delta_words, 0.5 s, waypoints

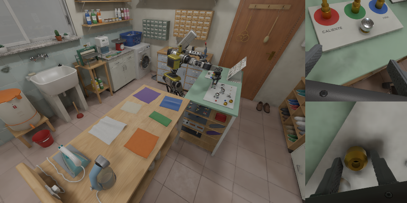R 873 914 1547, 0 100 0, 96 0 27, 47. L 872 845 2015, 34 63 -70, -90 0 -43, 110. Base. Camera 1797, 0 63 78, 100 -1 0

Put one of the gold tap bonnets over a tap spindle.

R down 7 away 1 tipaway 0 close 5 L right 0 B500500500
